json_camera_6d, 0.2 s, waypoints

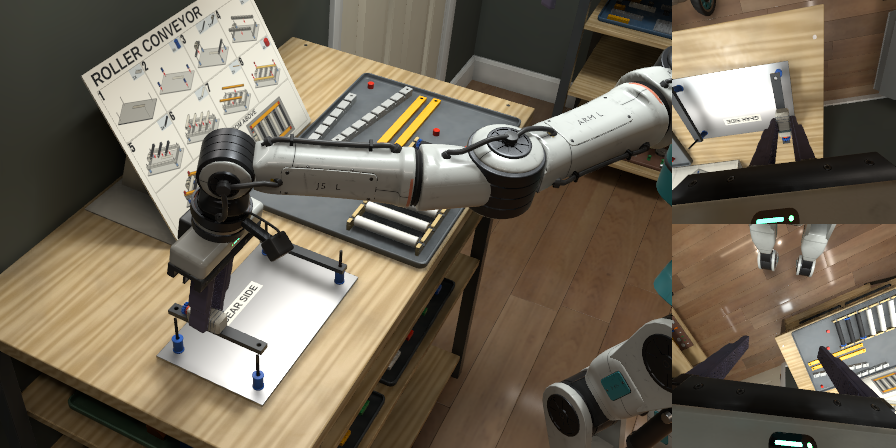R 418 -397 1477, -4 76 64, -86 30 -41, 128. L -167 114 1107, -19 69 69, -47 56 -69, 22. Base. Camera 1732, 4 -76 -64
{"right": {"position": [0.418, -0.397, 1.477], "rotation": [0.505, 0.572, -0.646, -0.862, 0.298, -0.411], "gripper": 0.128}, "left": {"position": [-0.167, 0.114, 1.107], "rotation": [0.863, 0.457, -0.216, -0.467, 0.558, -0.686], "gripper": 0.022}, "base": [0.000, 0.000, 0.000]}

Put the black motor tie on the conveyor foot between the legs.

{"right": {"position": [0.418, -0.397, 1.477], "rotation": [0.505, 0.572, -0.646, -0.862, 0.298, -0.411], "gripper": 0.128}, "left": {"position": [-0.169, 0.128, 1.113], "rotation": [0.866, 0.456, -0.204, -0.457, 0.561, -0.690], "gripper": 0.000}, "base": [0.000, 0.000, 0.000]}
